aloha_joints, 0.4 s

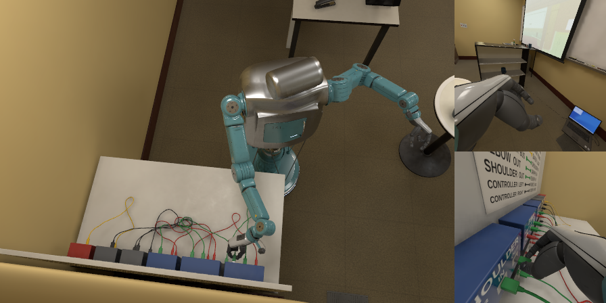R joints 58 0 -14 52 -39 -95 123, 661 -330 175, 54 -22 -81, -33 -94 4, 3, tips 16 34 124, 16 60 125, 7 45 62. L joints -44 35 69 117 69 -51 56, 299 606 233, 70 -32 -64, -42 -91 0, 17, tips 15 -25 124, 15 -70 126, 7 -43 74. Torso joints 382. Base. Camera 815 -315 1781, -38 2 -92, 15 99 -4
[-0.761, 0.616, 1.196, 2.039, 1.200, -0.882, 0.970, 0.18, 0.015, -0.025, 0.124, 0.015, -0.070, 0.126, 0.007, -0.043, 0.074, 1.018, 0.000, -0.246, 0.903, -0.683, -1.654, 2.148, 0.03, 0.016, 0.034, 0.124, 0.016, 0.060, 0.125, 0.007, 0.045, 0.062, 0.382, 0.000, 0.000, 0.000]

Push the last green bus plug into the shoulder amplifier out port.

[-0.760, 0.618, 1.194, 2.039, 1.196, -0.882, 0.974, 0.18, 0.015, -0.024, 0.124, 0.014, -0.070, 0.125, 0.006, -0.043, 0.074, 1.087, -0.015, -0.240, 0.770, -0.686, -1.614, 2.193, 0.00, 0.020, 0.057, 0.115, 0.020, 0.037, 0.115, 0.006, 0.045, 0.062, 0.382, 0.000, 0.000, 0.000]
